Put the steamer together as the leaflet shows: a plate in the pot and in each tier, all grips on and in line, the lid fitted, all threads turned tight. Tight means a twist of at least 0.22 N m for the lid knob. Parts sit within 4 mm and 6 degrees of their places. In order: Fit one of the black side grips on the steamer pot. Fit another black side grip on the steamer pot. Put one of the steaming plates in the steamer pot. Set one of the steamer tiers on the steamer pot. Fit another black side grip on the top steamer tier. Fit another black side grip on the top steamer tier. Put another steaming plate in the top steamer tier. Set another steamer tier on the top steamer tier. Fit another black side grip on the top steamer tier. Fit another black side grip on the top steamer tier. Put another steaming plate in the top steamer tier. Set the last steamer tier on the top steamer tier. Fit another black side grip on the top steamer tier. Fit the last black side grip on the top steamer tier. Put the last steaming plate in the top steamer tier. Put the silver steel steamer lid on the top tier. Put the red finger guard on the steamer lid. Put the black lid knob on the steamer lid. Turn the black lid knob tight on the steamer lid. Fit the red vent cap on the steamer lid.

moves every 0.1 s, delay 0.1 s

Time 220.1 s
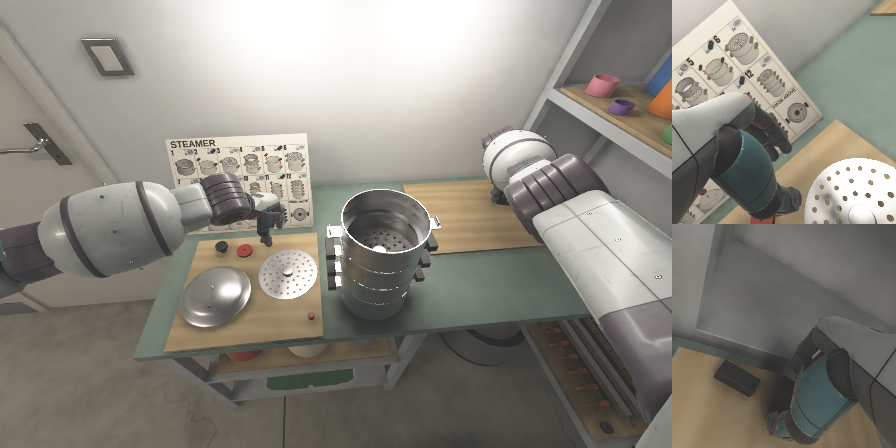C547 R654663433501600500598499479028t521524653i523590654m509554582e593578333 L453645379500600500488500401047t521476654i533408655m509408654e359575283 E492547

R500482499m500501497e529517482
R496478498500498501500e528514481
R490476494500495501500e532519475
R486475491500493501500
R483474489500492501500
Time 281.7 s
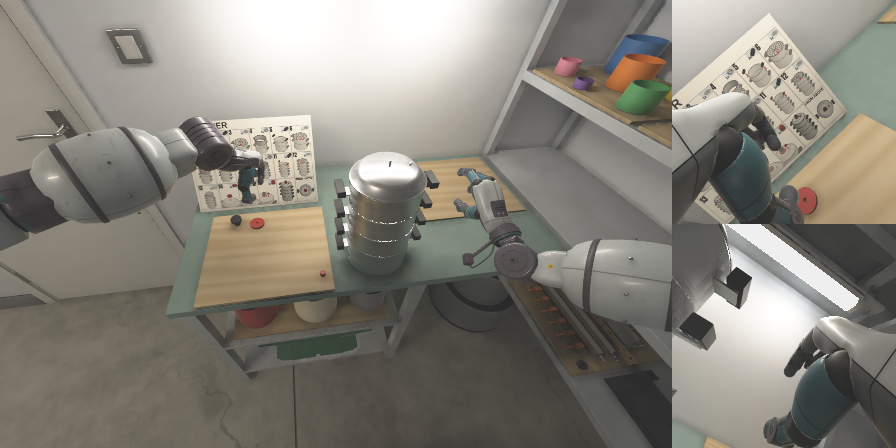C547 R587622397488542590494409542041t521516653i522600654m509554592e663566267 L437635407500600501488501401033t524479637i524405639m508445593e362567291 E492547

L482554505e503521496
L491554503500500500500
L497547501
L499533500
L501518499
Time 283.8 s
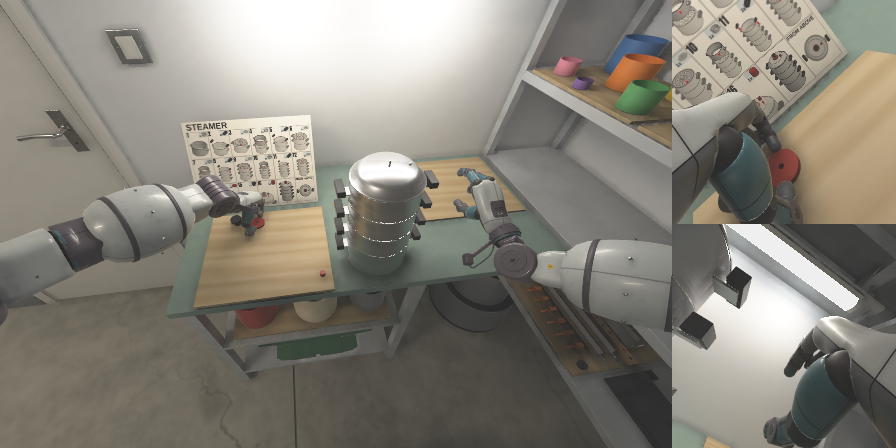C547 R587622398488542590494409542041t521516653i522600654m509554592e663566267 L431670410500600500488500401026t524475634i525411635m508445592e368582291 E492547

Lm500500496
Lt501491497i501508498m500500496
Lm500500496
L500500500t501492497m500500496
L500488500m500500496
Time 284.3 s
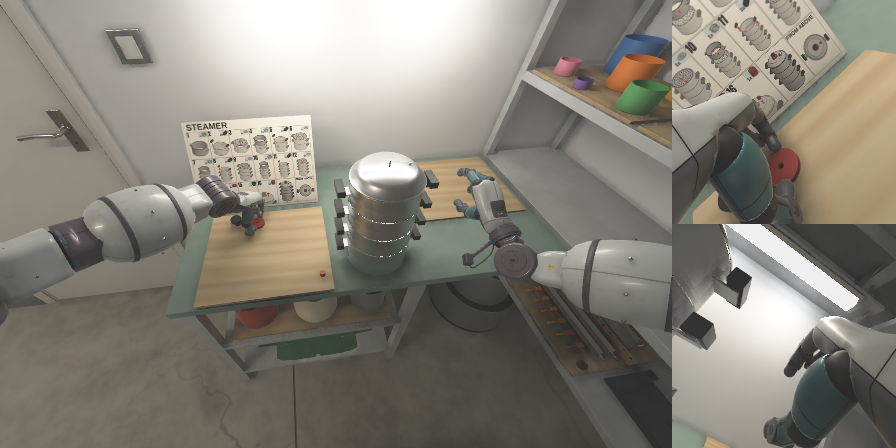C547 R587622397488542590494409542041t521516653i522600654m509554592e663566267 L431670409500600500488500401023t524473633i525412634m508446585e368582290 E492547

L500473500m501500496
L500454501e490478500
L500446499m500499497e488473500
L502441499500498500500e489473500
L507443497500497499500e492476500
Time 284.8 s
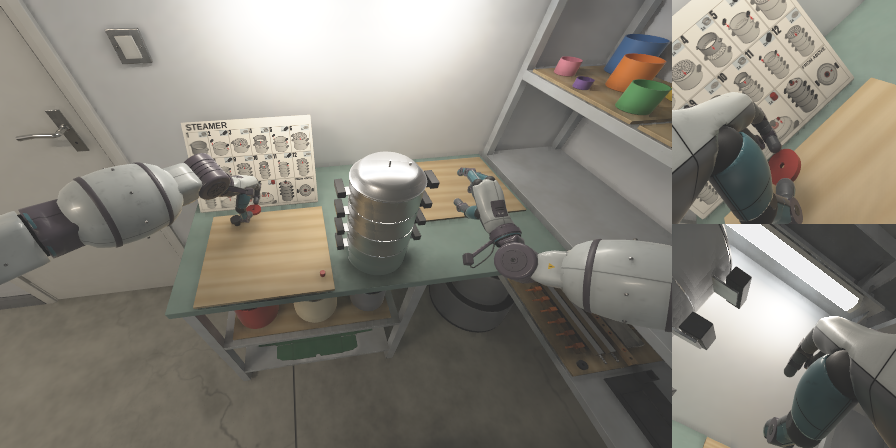C547 R587622397488542590494409542041t521516653i522600654m509554592e663565267 L432648409500600501489501401023t524472633i525412635m509445580e363572290 E492547

L516445495500496499500e496479503
L524449493500495499500e500482506
L535456489500495499500e505486510
L543461487501496499500e510488514
L548467486501496499500e514491517
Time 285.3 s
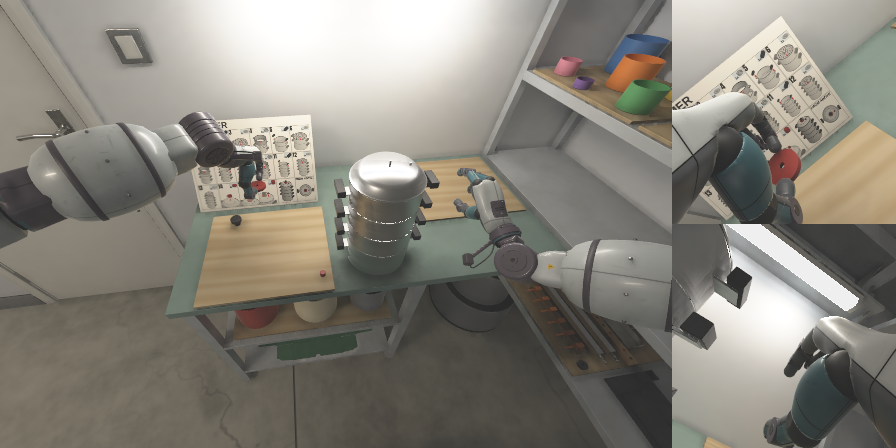C547 R587622398488542590494409542041t521516653i522600654m509554592e663566267 L446623405502600503497503400024t524472633i525411635m509445579e364564293 E492547

L549471485500496500500e517493519
L549471485500495500500e520493521
L549472485501495499500e522492522
L549473485501495499500e525492523
L549471485501496499500e527490524
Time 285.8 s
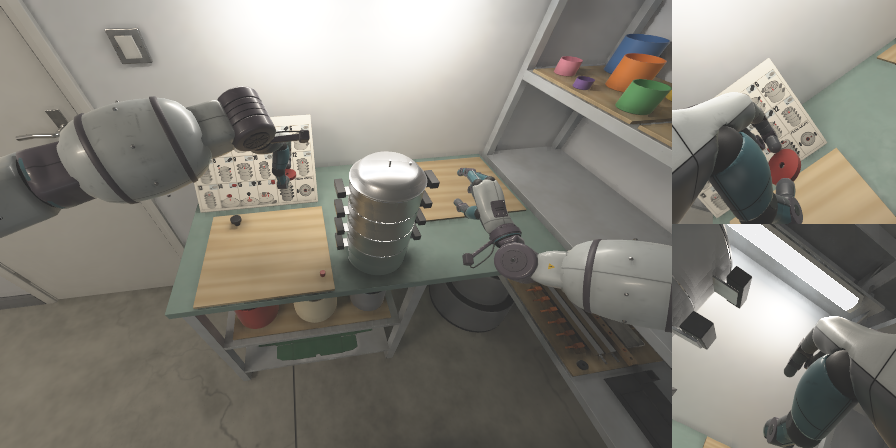C547 R587622397488542590494409542041t521516653i522600654m509554592e663565267 L471608397504600505505505400024t524472633i525411635m509445579e374560303 E492547

L550471485500496500500e530489524
L549472484500496500500e533489525
L550471485501496500500e535488525
L549473484501495500500e537489524
L550471485501495499500e540486524
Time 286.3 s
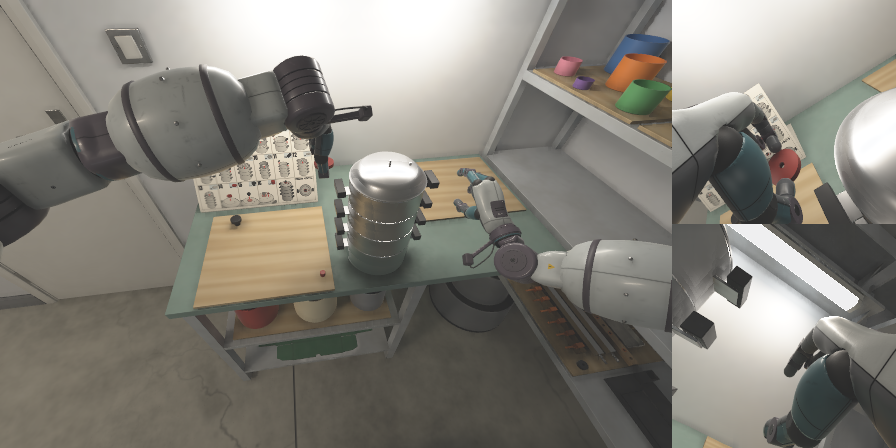C547 R587622397488542590494409542041t521516653i522600654m509554592e663566267 L496593389504600507513507401023t524472633i525411635m509445579e390555315 E492547

L550471485501496499500e542485522
L549474485501496500500e544486521
L548475485501496500500e545486519
L539487487501496500500e538492515
L528498491e526498509
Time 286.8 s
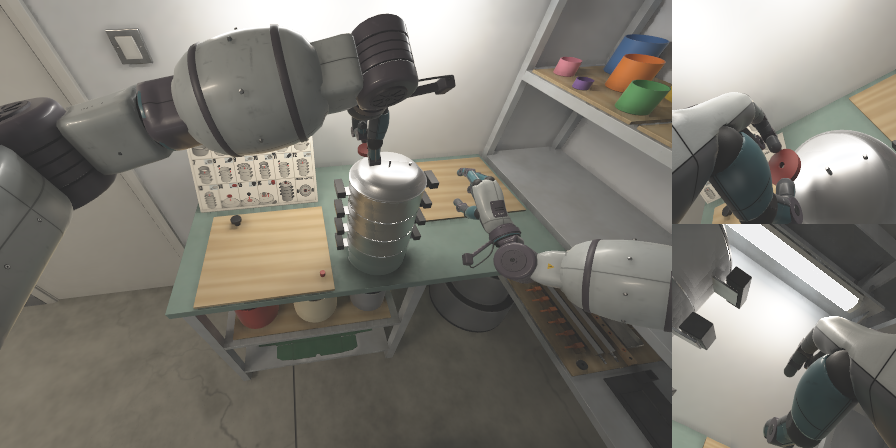C547 R587622397488542590494409542041t521516653i522600654m509554592e663566267 L520581381505599510521509403023t524472633i525411635m509445579e411548325 E492547

L514503496500499500500
hold
hold
hold
hold
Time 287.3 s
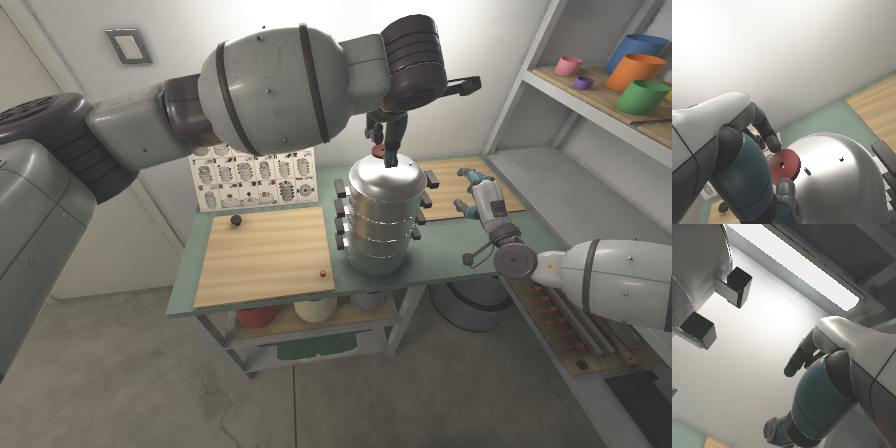C547 R587622397488542590494409542041t521516653i522600654m509554592e663566267 L524582381505599510522509403023t524472633i525411635m509445579e415548326 E492547

hold
L510503502500500503500
L518507503500500505500
L517512503500500504500
L508514502
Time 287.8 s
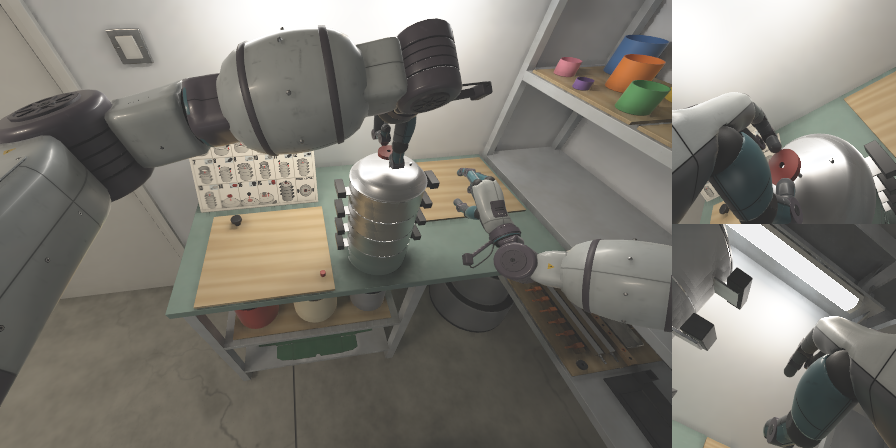C547 R587622398488542590494409542041t521516653i522600654m509554592e663566267 L529584381500600510522509403023t524472633i525411635m509445579e422548328 E492547

L501513500
L498509499500500500500t500494499i501509497m500499499
hold
hold
hold
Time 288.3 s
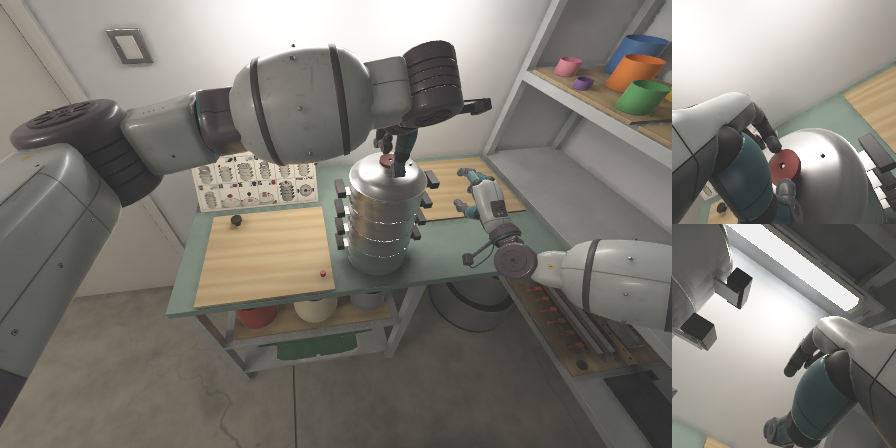C547 R587622397488542590494409542041t521516653i522600654m509554592e663566267 L529589381500600509522509403024t524472633i525412635m509444579e422551328 E492547

L501500500
L500501500
L500504500
L500508500e499500500
L500509500
